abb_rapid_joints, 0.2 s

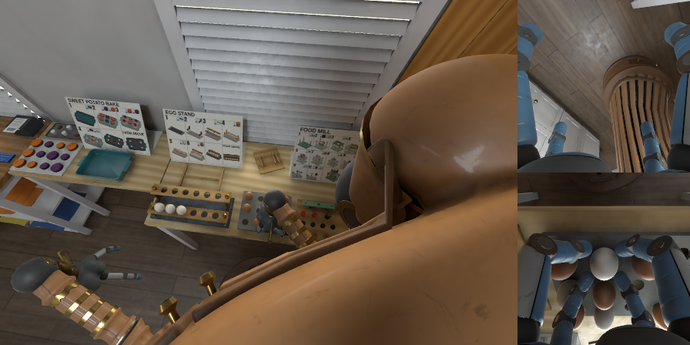R joints 2 -34 -2 127 -1 -93 -4, 278 -236 46, 0 0 -100, 100 6 0, 51, tips 0 -36 179, 35 0 179, 0 35 179, -35 0 179. L joints -3 -6 27 118 3 -113 127, 435 418 131, 0 0 -100, 86 -50 0, 195, tips 0 110 179, 110 0 179, 0 -110 179, -110 0 179. Torso joints 562. Base. Camera 88 -37 990, 42 -28 -86, -56 -83 0
T_ROB_R: MoveAbsJ [1.8,-34.3,-1.7,127.4,-1.0,-93.0,-4.1], vmax, fine, tool0;
T_ROB_R: g_MoveTo 51.4;
T_ROB_R: Set_thumb [0.0,-35.8,178.6];
T_ROB_R: Set_index [35.0,0.3,179.0];
T_ROB_R: Set_middle [0.3,35.2,179.3];
T_ROB_R: Set_ring [-35.2,-0.1,179.1];
T_ROB_L: MoveAbsJ [-2.7,-6.1,27.1,118.4,3.1,-113.0,126.8], vmax, fine, tool0;
T_ROB_L: g_MoveTo 195.4;
T_ROB_L: Set_thumb [0.0,109.8,178.8];
T_ROB_L: Set_index [109.8,0.0,178.8];
T_ROB_L: Set_middle [0.0,-109.8,178.8];
T_ROB_L: Set_ring [-109.8,0.0,178.8];
Set_torso [562.4];
Set_base [0.0,0.0,0.0];

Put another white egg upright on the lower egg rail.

T_ROB_R: g_MoveTo 33.7;
T_ROB_R: Set_thumb [0.0,-25.7,179.2];
T_ROB_R: Set_index [24.4,0.3,179.0];
T_ROB_R: Set_middle [0.3,24.5,179.3];
T_ROB_R: Set_ring [-24.5,-0.1,179.1];
